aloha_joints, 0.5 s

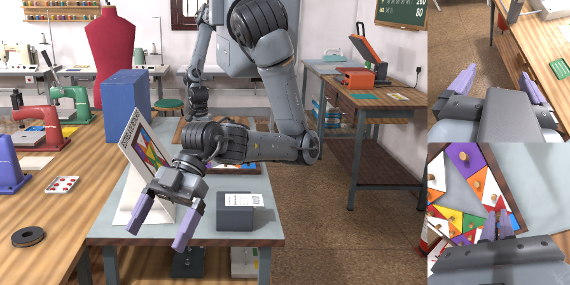R joints 30 92 -100 128 -28 -31 -135, 103 -398 914, -6 2 -100, 88 -48 -7, 11. L joints -24 -5 41 134 0 -64 16, 306 563 1096, 49 59 -64, 77 -64 0, 94. Torso joints 597. Base. Camera 293 1172 1489, -14 -93 -34, -99 15 0
[-0.416, -0.086, 0.720, 2.345, -0.006, -1.118, 0.279, 1.00, 0.530, 1.600, -1.749, 2.231, -0.493, -0.549, -2.364, 0.12, 0.597, 0.000, 0.000, 0.000]

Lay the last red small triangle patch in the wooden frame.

[-0.419, -0.087, 0.716, 2.343, -0.001, -1.114, 0.277, 1.00, 0.496, 1.337, -1.918, 2.329, -0.317, -0.932, -2.412, 0.00, 0.598, 0.000, 0.000, 0.000]
